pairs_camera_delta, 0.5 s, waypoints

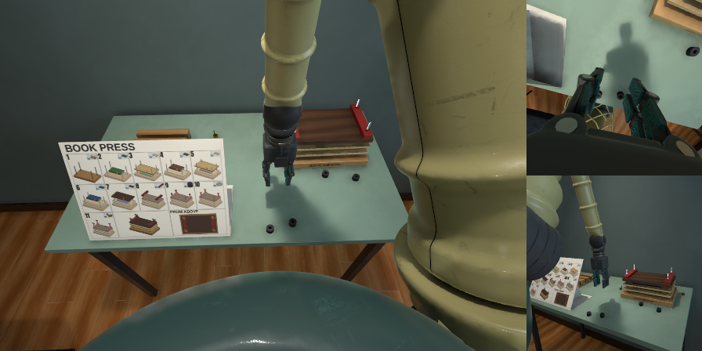R 41 0 730, 0 62 79, 100 -5 3, 44. Head -14 52. Camera 723, 0 -62 -78

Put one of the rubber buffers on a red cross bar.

position x=-17 y=+117 z=+2 rotation rx=-0.2 ry=-0.1 rz=+0.1
